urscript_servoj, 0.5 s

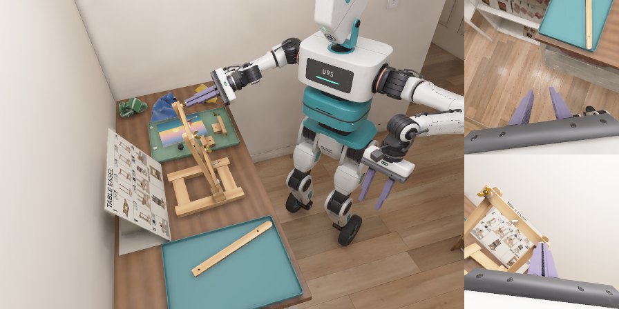R joints 70 36 -51 114 0 -105 24, 621 -292 368, 85 -47 -22, -27 -76 59, 3. L joints 117 70 -104 102 94 -87 30, 490 381 209, 26 -1 -97, -4 -100 0, 42. Torso joints 377. Base. Camera 1194 553 1042, -48 -54 -69, -69 72 -9
servoj([1.2144, 0.6201, -0.8842, 1.9937, 0.0065, -1.8360, 0.4150]) # right
rq_move(250) # right
servoj([2.0501, 1.2166, -1.8153, 1.7882, 1.6422, -1.5105, 0.5188]) # left
rq_move(172) # left
set_torso([0.377])
set_base([0.000, 0.000, 0.0000])

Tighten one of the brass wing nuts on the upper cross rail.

servoj([1.1511, 0.5778, -0.8073, 1.9922, -0.0568, -1.8260, 0.6143]) # right
rq_move(247) # right
set_base([0.000, 0.000, 0.0001])
